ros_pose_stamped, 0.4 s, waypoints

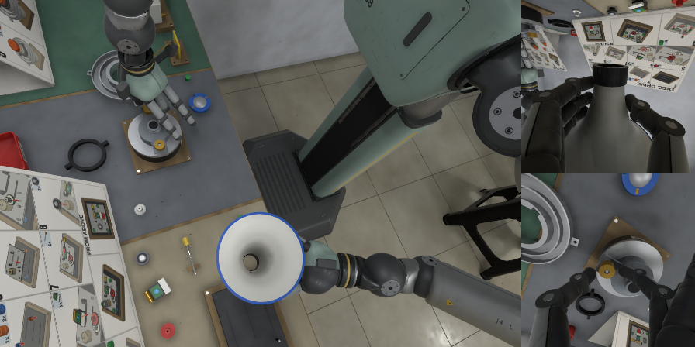R 520 -115 90, -1 0 -100, -60 80 0, 29, tips 0 -25 145, 23 102 130, 0 22 147, -23 98 133. L 427 281 174, 89 -44 -12, 45 89 3, 38, tips 0 29 145, 23 -24 146, 0 -26 147, -23 -34 146. Base. Camera 550 296 766, -30 -26 -92, -92 35 20
right_pose: {position: {x: 0.5199, y: -0.1146, z: 0.0903}, orientation: {x: 0.315, y: -0.949, z: 0.000, w: 0.003}}
right_gripper: {position: 0.0291}
right_thumb: {thumb_x: 0.0000, thumb_y: -0.0252, thumb_z: 0.1451}
right_index: {index_x: 0.0230, index_y: 0.1022, index_z: 0.1296}
right_middle: {middle_x: 0.0000, middle_y: 0.0216, middle_z: 0.1467}
right_ring: {ring_x: -0.0230, ring_y: 0.0979, ring_z: 0.1333}
left_pose: {position: {x: 0.4271, y: 0.2815, z: 0.1743}, orientation: {x: 0.184, y: 0.724, z: -0.141, w: 0.649}}
left_gripper: {position: 0.0380}
left_thumb: {thumb_x: 0.0000, thumb_y: 0.0293, thumb_z: 0.1446}
left_index: {index_x: 0.0230, index_y: -0.0245, index_z: 0.1462}
left_middle: {middle_x: 0.0000, middle_y: -0.0265, middle_z: 0.1466}
left_ring: {ring_x: -0.0230, ring_y: -0.0335, ring_z: 0.1462}
base: {forward: 0.0000, left: 0.0000, turn_left: 0.000}

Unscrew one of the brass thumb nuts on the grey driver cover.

right_pose: {position: {x: 0.5196, y: -0.1148, z: 0.0882}, orientation: {x: 0.315, y: -0.949, z: 0.000, w: 0.002}}
right_gripper: {position: 0.0031}
right_thumb: {thumb_x: 0.0000, thumb_y: -0.0168, thumb_z: 0.1451}
right_index: {index_x: 0.0230, index_y: 0.1022, index_z: 0.1286}
right_middle: {middle_x: 0.0000, middle_y: 0.0125, middle_z: 0.1465}
right_ring: {ring_x: -0.0230, ring_y: 0.1029, ring_z: 0.1293}
left_pose: {position: {x: 0.4270, y: 0.2815, z: 0.1745}, orientation: {x: 0.184, y: 0.724, z: -0.141, w: 0.649}}
left_gripper: {position: 0.0232}
left_thumb: {thumb_x: 0.0000, thumb_y: 0.0198, thumb_z: 0.1421}
left_index: {index_x: 0.0230, index_y: -0.0197, index_z: 0.1455}
left_middle: {middle_x: 0.0000, middle_y: -0.0188, middle_z: 0.1448}
left_ring: {ring_x: -0.0230, ring_y: -0.0288, ring_z: 0.1456}
base: {forward: 0.0001, left: 0.0001, turn_left: 0.000}
